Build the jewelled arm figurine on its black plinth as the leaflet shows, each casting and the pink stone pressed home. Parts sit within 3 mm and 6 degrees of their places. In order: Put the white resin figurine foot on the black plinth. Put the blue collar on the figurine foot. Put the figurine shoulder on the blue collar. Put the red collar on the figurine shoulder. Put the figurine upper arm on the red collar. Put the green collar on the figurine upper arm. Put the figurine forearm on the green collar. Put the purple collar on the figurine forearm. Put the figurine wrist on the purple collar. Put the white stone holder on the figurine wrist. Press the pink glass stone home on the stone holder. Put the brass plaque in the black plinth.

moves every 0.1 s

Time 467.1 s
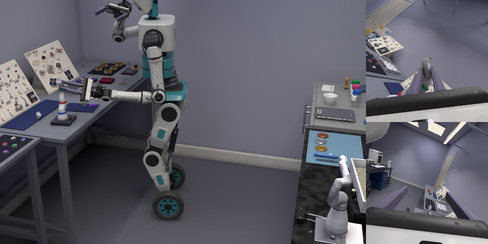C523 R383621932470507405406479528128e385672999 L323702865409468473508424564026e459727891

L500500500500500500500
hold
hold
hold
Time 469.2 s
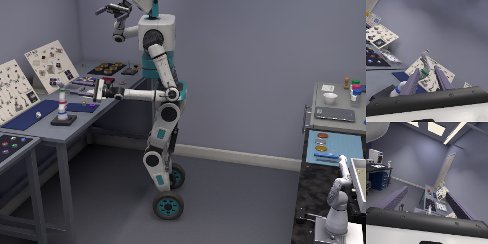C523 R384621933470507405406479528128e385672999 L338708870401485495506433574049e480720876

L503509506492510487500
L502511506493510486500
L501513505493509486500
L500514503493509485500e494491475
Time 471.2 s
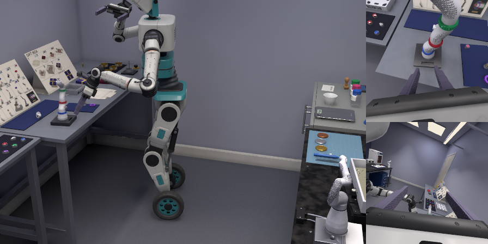C523 R384621933470507405406479528128e385672999 L345741858449586500492496600049e449695833

L502505499496501496500
L501503500498501498500
hold
hold
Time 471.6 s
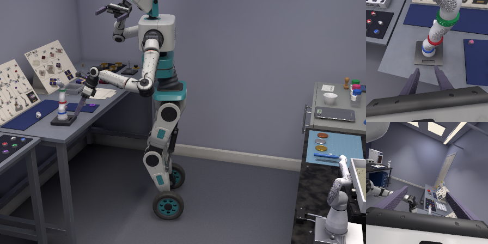C523 R384621933470507405406479528128e385672999 L345742858453588497493500600049e446695833

hold
B498500497
B492500487
L501499500 B482500472
L501498501 B473501458
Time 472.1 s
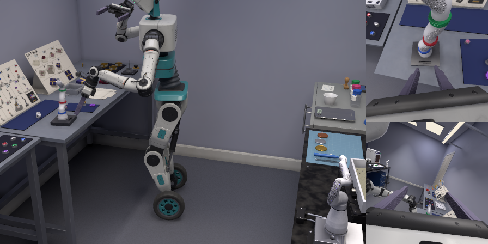C523 R386622936466507406408479532128e392672999 L345742863453588499497500600049e445695834

B465502447
R501500501 L500500501 B459502438
B455503432
L500499501 B453503428
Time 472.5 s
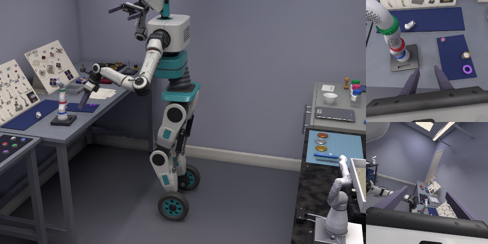C523 R401621949450507414415479548128e427673999 L347742885453588507516500599049e440695838

B453503428
B455503431
B459503437
B465502445
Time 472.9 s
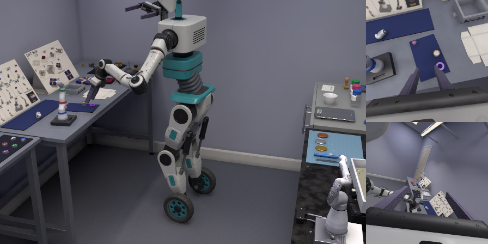C523 R421621960433507427427479565128e469673999 L355742909456588517536500593049e435695843

B473501456
R498500500 L500501499 B481501470
B490501484
L499501498
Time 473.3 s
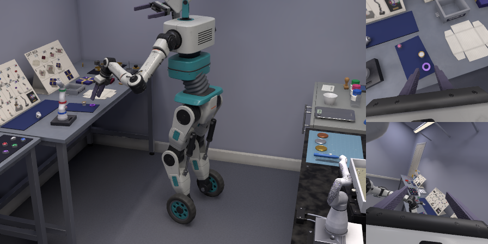C523 R431621964425507434434478572128e488672999 L360742919458588521545500589049e433695846

hold
R499500500
hold
hold
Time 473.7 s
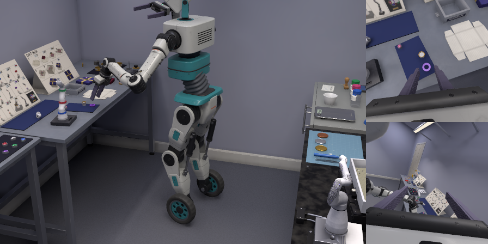C523 R430621964426507434434479572128e488672999 L360742919458588521545500589049e433695846

hold
hold
L499500500499500498500
L498500500498500496500
L497500500497500494500
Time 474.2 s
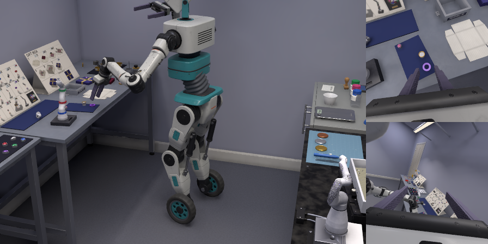C523 R430621964426507434434479572128e488672999 L359742919460590520545500589049e431695847

L496499501496499493500
L496499501497499494500
L498499500498500495500
L500500500
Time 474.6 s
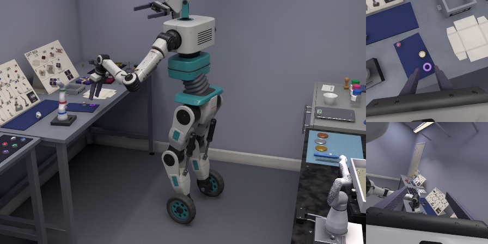C523 R430621964426507434434479572128e488672999 L358742919469594516544500590049e426695852

hold
hold
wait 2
L498503500
L497507501499500500500
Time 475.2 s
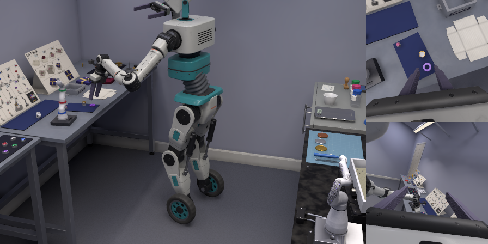C523 R430621964426507434434479572128e488672999 L357742919469594516544500590049e425695852

L495513503
L494517503
L494518503
L495516503
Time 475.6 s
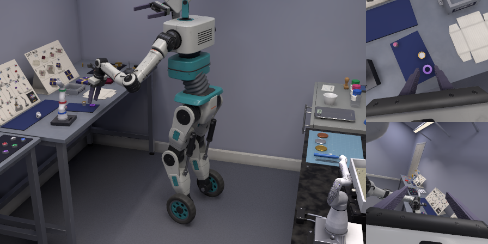C523 R430621964426507434434479572128e488672999 L355749920470594515545500590049e425697855

L496513503
L497510502
L497507501
L498504500
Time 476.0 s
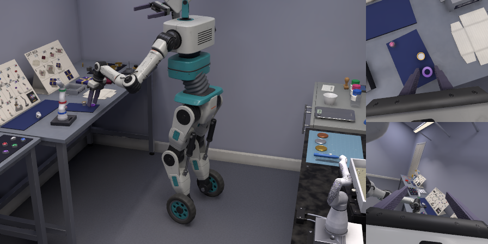C523 R430621964426507434434479572128e488672999 L354754921469594515545500590049e425699857

L499502500
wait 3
L500500500500500500460
L500500500500500500460
L500500500500500500460
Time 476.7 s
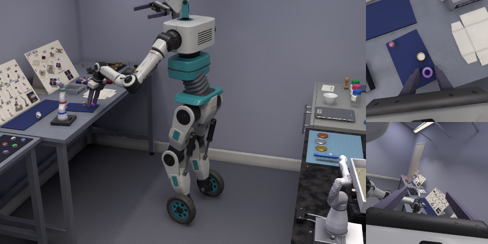C523 R430621964426507434434479572128e488672999 L353754921469594515545500590049e425699857

hold
L500500500500500500460
L500500500500500500490
L500500500500500500490
L500500500500500500490
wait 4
L500496500
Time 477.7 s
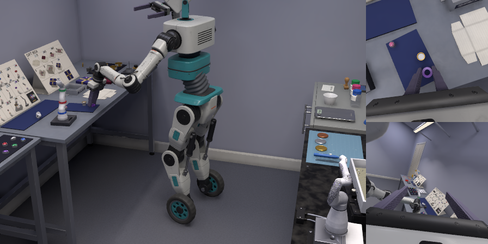C523 R430621964426507434434479572128e488672999 L353754921469594515545500590033e425699857

L500491499
L500483495501500501500
L499476490502499502500
L499470482505498503500
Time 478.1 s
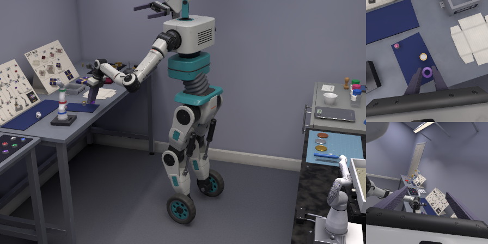C523 R430621964426507434434479572128e488672999 L353747919467593516544500590033e425696853

L497465475507497505500e515483470
L496462470507497506500e520481468
L494461467507497506500e522483471
L492459468507496506500
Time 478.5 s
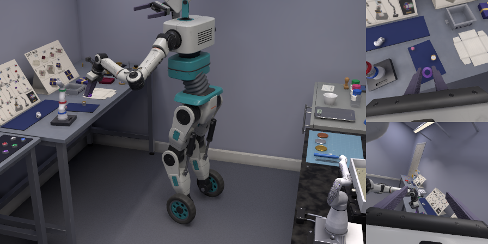C523 R430621964426507434434479572128e488672999 L352731906459588525540493591033e434688840

L490458469506494505500
L488457469505492503500
L486457470505490501500
L484457472504487499500
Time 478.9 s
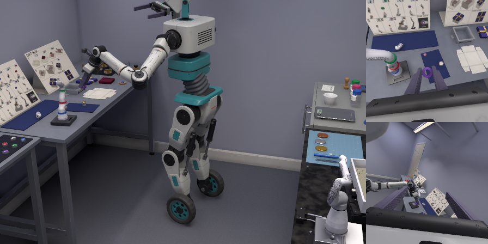C523 R430621964426507434434479572128e488672999 L347712893451583527530487594033e437685836

L483457472503485497500
L481458472502485496500
L480459472502485495500
L478463472500484494500
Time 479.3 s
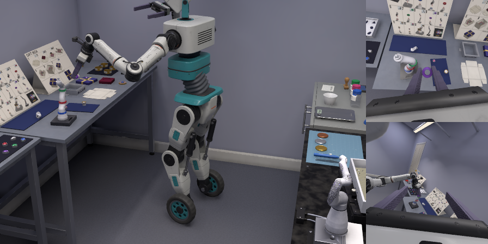C523 R430621964426507434434479572128e488672999 L339693881451585520508481598033e429672835

L477469471497485494500
L476478469495486493500
L477486469493487492500e492411510
L478495472492489493500
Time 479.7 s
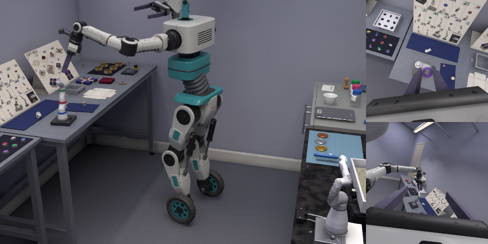C523 R430621963425507434434479572128e488672999 L329683867459591504484489598033e424638836

L480505480492492493500
L485512485494495495500
L491514491496498497500
L497512495498499499500
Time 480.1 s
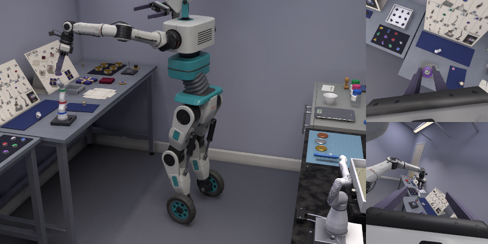C523 R430621964425507434434479572128e488672999 L323687860467594492475499597033e418625845

L500508499
L500505500
hold
hold
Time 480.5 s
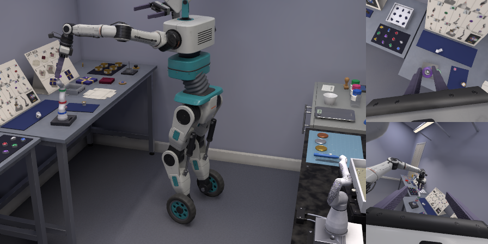C523 R430621964426507434434479572128e488672999 L322689860467594491475500597033e417626845

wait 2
L500502500
L499504501
L499506501
L499508501
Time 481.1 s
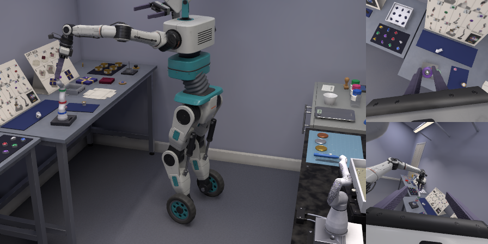C523 R430621964426507434434479572128e488672999 L322690860467594491475500597033e417626846

L500509500
L500509500
L500508500
L500506500
